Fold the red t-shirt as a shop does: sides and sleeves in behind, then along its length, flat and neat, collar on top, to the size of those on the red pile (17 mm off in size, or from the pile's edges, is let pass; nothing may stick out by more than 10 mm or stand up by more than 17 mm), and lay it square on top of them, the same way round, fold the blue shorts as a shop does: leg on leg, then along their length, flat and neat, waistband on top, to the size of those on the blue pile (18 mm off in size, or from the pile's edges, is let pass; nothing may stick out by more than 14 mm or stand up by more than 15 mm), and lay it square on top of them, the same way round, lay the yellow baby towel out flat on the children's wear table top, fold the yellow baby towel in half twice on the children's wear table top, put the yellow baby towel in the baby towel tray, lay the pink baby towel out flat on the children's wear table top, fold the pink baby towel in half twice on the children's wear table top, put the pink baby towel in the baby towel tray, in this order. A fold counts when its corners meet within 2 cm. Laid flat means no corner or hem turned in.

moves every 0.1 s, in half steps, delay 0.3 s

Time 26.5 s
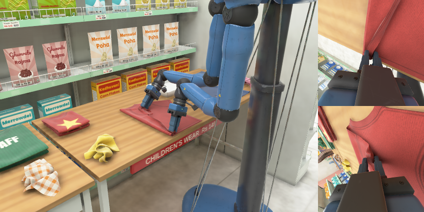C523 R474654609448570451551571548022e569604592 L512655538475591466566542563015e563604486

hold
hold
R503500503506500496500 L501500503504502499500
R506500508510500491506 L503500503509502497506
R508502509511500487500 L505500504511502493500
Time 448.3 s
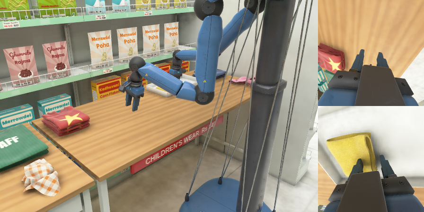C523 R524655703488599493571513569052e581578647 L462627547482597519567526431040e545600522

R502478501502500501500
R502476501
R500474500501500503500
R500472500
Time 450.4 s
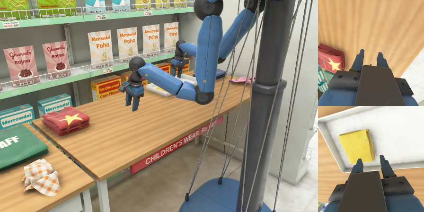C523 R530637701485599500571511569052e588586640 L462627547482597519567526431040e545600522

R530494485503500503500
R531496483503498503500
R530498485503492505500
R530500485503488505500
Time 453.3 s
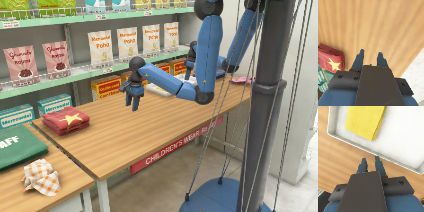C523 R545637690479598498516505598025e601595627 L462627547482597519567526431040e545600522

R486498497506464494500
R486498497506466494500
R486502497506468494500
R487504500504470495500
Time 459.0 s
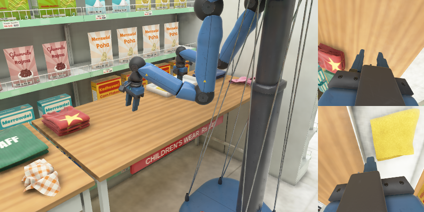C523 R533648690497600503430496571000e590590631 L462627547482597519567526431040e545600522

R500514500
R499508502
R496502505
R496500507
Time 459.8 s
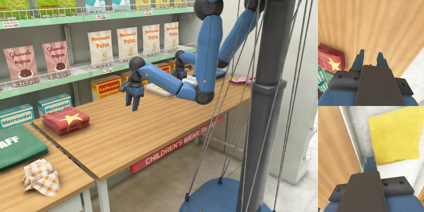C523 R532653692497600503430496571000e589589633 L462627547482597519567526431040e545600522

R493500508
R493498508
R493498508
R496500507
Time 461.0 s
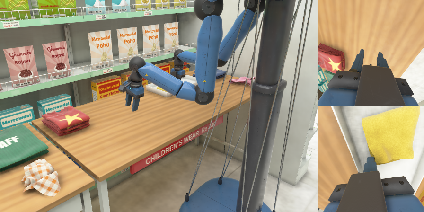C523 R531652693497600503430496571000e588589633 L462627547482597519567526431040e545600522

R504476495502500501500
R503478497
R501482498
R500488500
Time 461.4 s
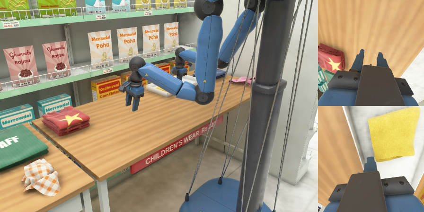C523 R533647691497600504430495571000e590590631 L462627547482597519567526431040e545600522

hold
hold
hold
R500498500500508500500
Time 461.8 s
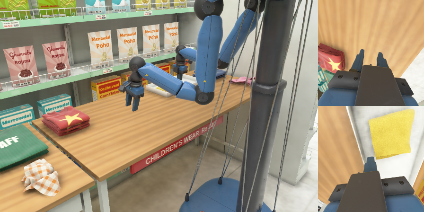C523 R533644691497600504430495571000e590590631 L462627547482597519567526431040e545600522

R497496501502516501514
R497494503502520501507
R499494502502522501500
R499494502502524501500
R497496503503526499503
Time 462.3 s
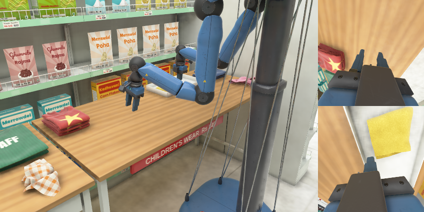C523 R532644691497600505436494577000e590590631 L462627547482597519567526431040e545600522

R496494505503528499500
R497494503502528501500
R497494503502530501500
R497496503504534499506
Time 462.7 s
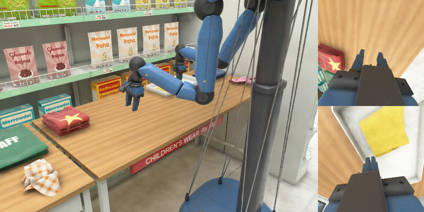C523 R532642692498600507452493588004e589590631 L462627547482597519567526431040e545600522

R496496505504534499500
R496496505502536501504
R496498505502536501500
R499500504504536499500
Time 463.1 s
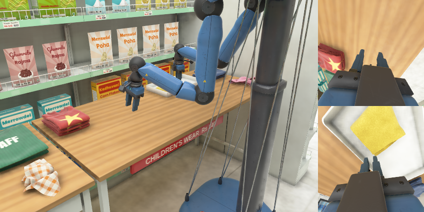C523 R531642693500600509475491597014e588589631 L462627547482597519567526431040e545600522

R497500503504536499500
R497500503502536501504
R497500503502536501500
R496502505504536499500
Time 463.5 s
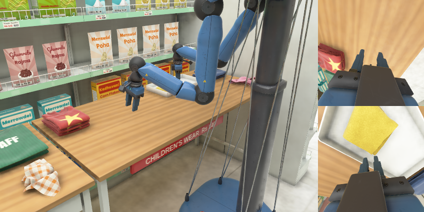C523 R531641694504599512507488599018e586588632 L462627547482597519567526431040e545600522

R496504505504534499500
R497506503502532501503
R499504504502530501500
R498504506503530499500
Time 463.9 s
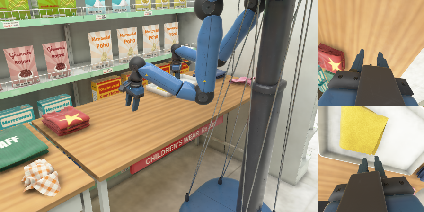C523 R530642695507599513534486593022e584587633 L462627547482597519567526431040e545600522

R496504505502528501500
R497504503502526501500
R499506502502524501500
R499506502502522501504
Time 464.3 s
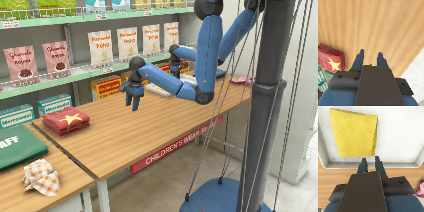C523 R529643696510599512552484584025e582585635 L462627547482597519567526431040e545600522

R499504504503520499500
R499502504503516499500
hold
R500502500500502500500
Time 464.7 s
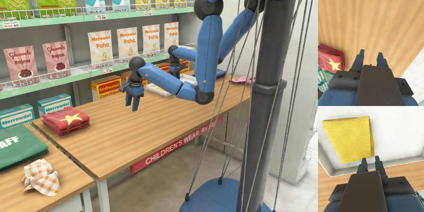C523 R529644697512599512568483571025e581584636 L462627547482597519567526431040e545600522

hold
hold
hold
hold
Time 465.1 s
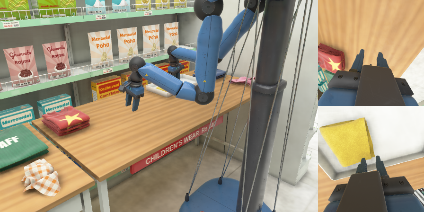C523 R529645697513598512571483569029e580584636 L462627547482597519567526431040e545600522

R501504498
R500508500503500499500
R502512501503500497500
R501516498504500495500
R499518497506500496500
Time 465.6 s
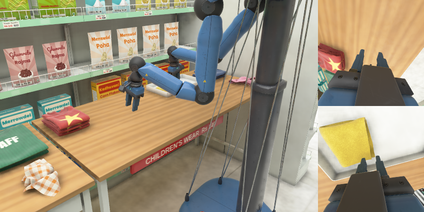C523 R529646697513598513571482568029e580584636 L462627547482597519567526431040e545600522

R500516500506500496500
R500516500504500495500
R498516499504500495500
R500514500503500497500
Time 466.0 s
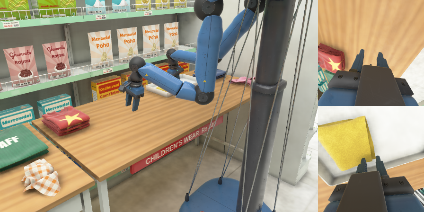C523 R529650697517597516570477568029e579584635 L462627547482597519567526431040e545600522

R500510500503500497493
R499506497503500497500
R497504497503500497489
R497504497503500497500
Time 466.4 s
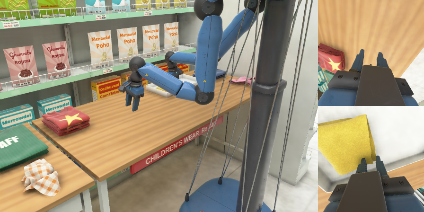C523 R529653697520596519569472567029e577583635 L462627547482597519567526431040e545600522

R497502497503500497489
R499502497503500497500
R497502497503500497496
R497502497503500497500
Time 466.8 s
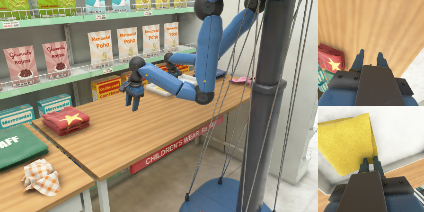C523 R528653696522595521568470566014e576582635 L462627547482597519567526431040e545600522

R497500495503500499497
R496500494
R497502497500500500495
R496500499
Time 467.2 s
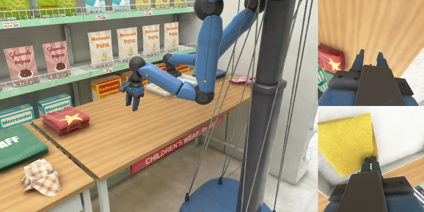C523 R527653695524594523568467565005e575582634 L462627547482597519567526431040e545600522

R498500499
hold
hold
R498500499
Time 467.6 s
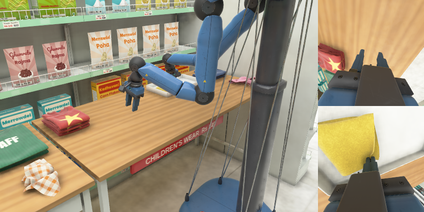C523 R527653695524594523568466565003e575582634 L462627547482597519567526431040e545600522

hold
hold
hold
R500496500497500501500
R500492500496500505500
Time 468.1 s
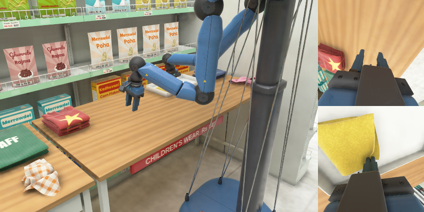C523 R527653694524594523568466565003e575582634 L462627547482597519567526431040e545600522

R500490500494500506500
R501488503491500508500
R501486503490500509500
R501488503490500509500
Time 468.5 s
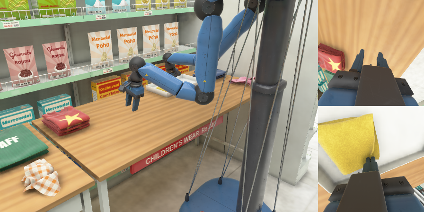C523 R526652694522595521569470566003e576582634 L462627547482597519567526431040e545600522

R501490504490500511500
R501490504489500513500
R502490507489500515500
R502492511489500515500
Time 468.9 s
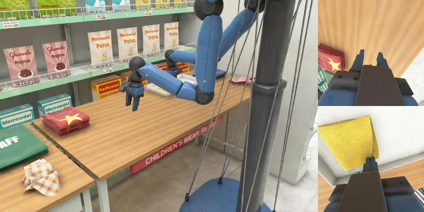C523 R526649695514598513571480568003e579583636 L462627547482597519567526431040e545600522

R504494512486500516500
R504494512486500516500
R505498510489500515500
R503502509489500513500
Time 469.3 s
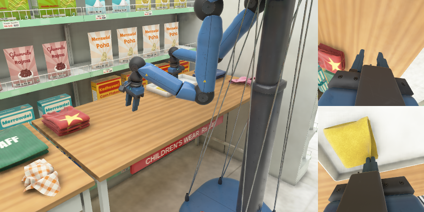C523 R527648697503600504572495569003e582584638 L462627547482597519567526431040e545600522

R504506508489500513500
R504506508489500513500
R504508508492500512500
R504508508492500510500
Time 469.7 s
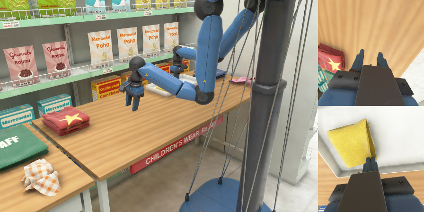C523 R528648699492600495572509569003e585583641 L462627547482597519567526431040e545600522

R503510503493500508500
R503510503494500506500
hold
R500500500499500502500
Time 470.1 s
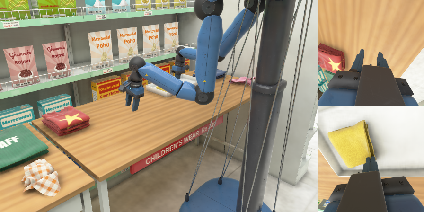C523 R529650701484598489570520568003e586582644 L462627547482597519567526431040e545600522

hold
hold
R501500498500500500514
R501502498500500500521
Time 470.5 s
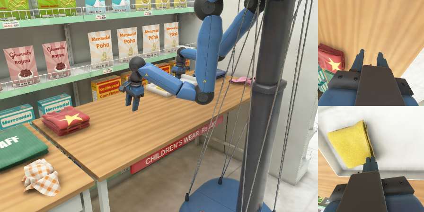C523 R529651701482598488570521568003e587582645 L462627547482597519567526431040e545600522

R501500498
R502496501500500500518
R503488503
R508484503
R508482501499500502500
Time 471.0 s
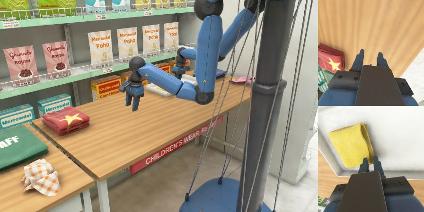C523 R529651701483598488570521568030e587583644 L462627547482597519567526431040e545600522

R509482499501500503506
R511480499501502503500
R513478500501502504504
R513480498503500505500
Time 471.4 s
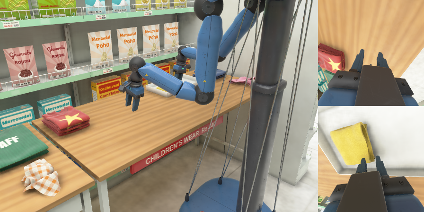C523 R530647701482598488570521568035e588584643 L462627547482597519567526431040e545600522

R516484497503500505505
R518486498503494505500
R518488498500488506505
R516492497500488506500
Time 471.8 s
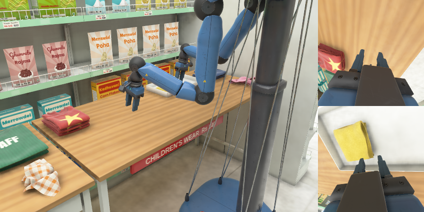C523 R533643701478597490570522568045e592587641 L462627547482597519567526431040e545600522

R515496499501490504500
R515498501501490504500
R511498499501492504500
hold
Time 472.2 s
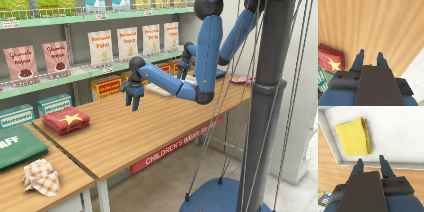C523 R537641700475596489563525573050e595588639 L462627547482597519567526431040e545600522

hold
hold
R510494495500502500500
R520488490503506499500
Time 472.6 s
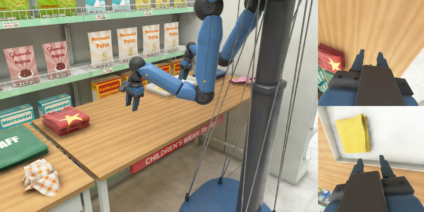C523 R539640700473596488559526576050e596589639 L462627547482597519567526431040e545600522

R523486487504508499500
R527484484504508499500
R529482482505510497500
R532482481507512498497
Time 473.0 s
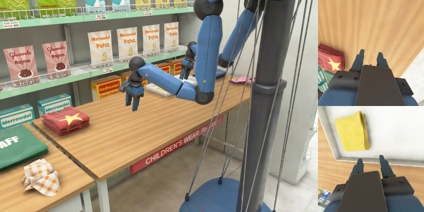C523 R543638698473596492563524574050e599591635 L462627547482597519567526431040e545600522

R536482480507512498507
R539482479507512498500
R542482476507514498500
R544484477505514497500
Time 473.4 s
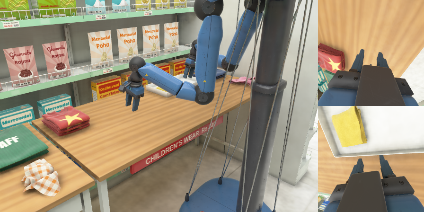C523 R549634694474596498569520570047e604595628 L462627547482597519567526431040e545600522

R546488475506514496500
R548490476506516496500
R548490476506514496500
R550490477506514496493
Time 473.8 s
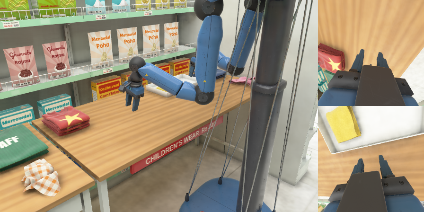C523 R559631689476597506577515563047e610598619 L462627547482597519567526431040e545600522

R551492475504514495500
R551494475504514495500
R548494476504514495500
R547494478504514495500
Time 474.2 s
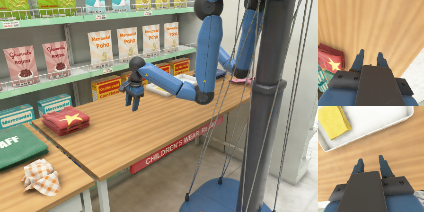C523 R572628683481597513584509553047e615600609 L462627547482597519567526431040e545600522

R546494477503512497500
R545496479503512497500
R544498481504512495500
R542498481502510494500
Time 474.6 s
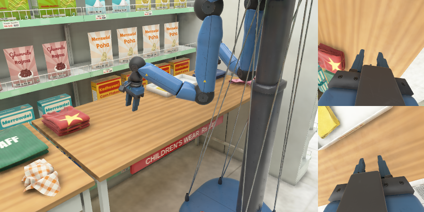C523 R581627678484597517589506545040e620600600 L462627547482597519567526431040e545600522

R537498483501510496500
R532498486503510497500
R530498487503508497500
R527500490501506498500
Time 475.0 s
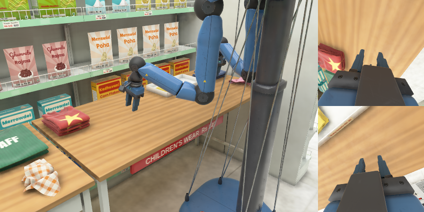C523 R591627674489597521593503538040e622600593 L462627547482597519567526431040e545600522

R516500495501504498500
hold
hold
hold
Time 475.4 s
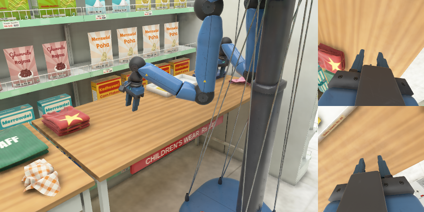C523 R596627672492597522594501533040e623599588 L462627547482597519567526431040e545600522

B500498500
B499492500
B498483499
B498475499
B498467499
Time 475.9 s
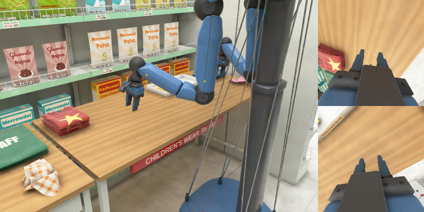C523 R596626672492597523594500533040e625599589 L462627548482597519567526431040e546600523

B497460498
B496455498
B495452499
B495449498
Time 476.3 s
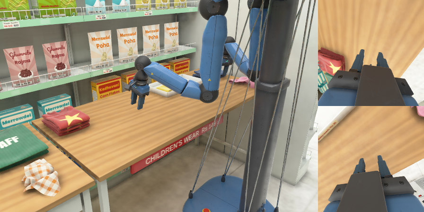C523 R606626681492597523595500533040e635599599 L471627556482597519567526431040e557600533

B495447498
B496447498
B496449498
B496453498
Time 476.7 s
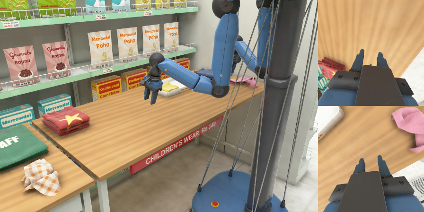C523 R623627695492597523595500532040e653599613 L488627572482597519567526430040e574600548

B496457499
B497463499
B497470499
B498478499
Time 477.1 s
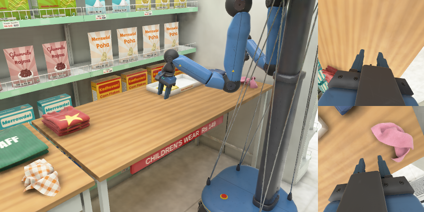C523 R643627712492597522595500531040e669599627 L507626590482597519566526430040e590600563

B499486499
hold
hold
hold
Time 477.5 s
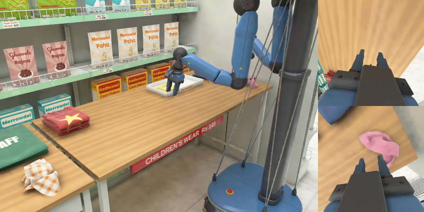C523 R651627719492597522595501531040e677599634 L515626597482596519566526429040e598600570

hold
hold
hold
hold
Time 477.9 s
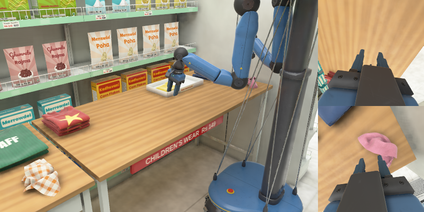C523 R651626718493597523595500531040e677599634 L514627596482597519566526430040e598600570

hold
hold
R501500498500494500500
R504502499501490498500
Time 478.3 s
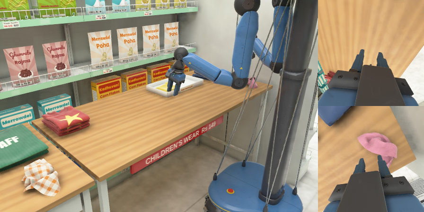C523 R651627719492597523595500531040e677599634 L515626597482597519566526429040e598600570

R508504501499488497500
R508504501499486497500
R506502500501486498500
R506502500501484498500
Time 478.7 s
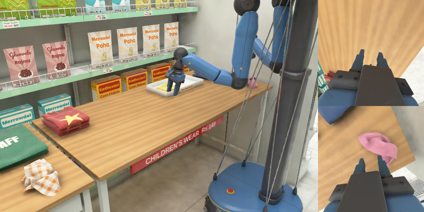C523 R652627719492597522593499536040e677599634 L515627597482597519566526429040e598600570

R507502498499482497500
R509502499499482497500
R508504501499482497500
R508504501499482497497
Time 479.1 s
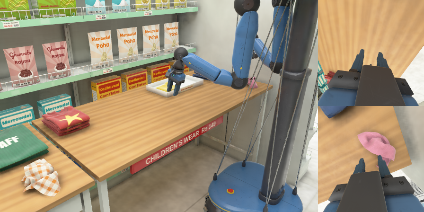C523 R653628719491597521588498547040e676599634 L515627597482597519566526429040e598600570

R509504499501480498500
R509504499501478498507
R509504499499478497500
R511504499499478496500
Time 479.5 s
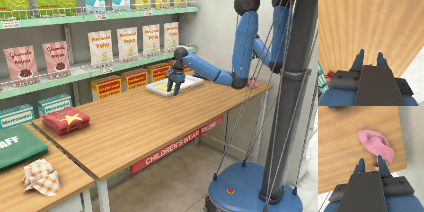C523 R655629719490598519580497559040e676599634 L515627597482597519566526429040e598600570

R511504498499478496500
R509506497499476497500
R509506499499476497500
R509504499499476496497
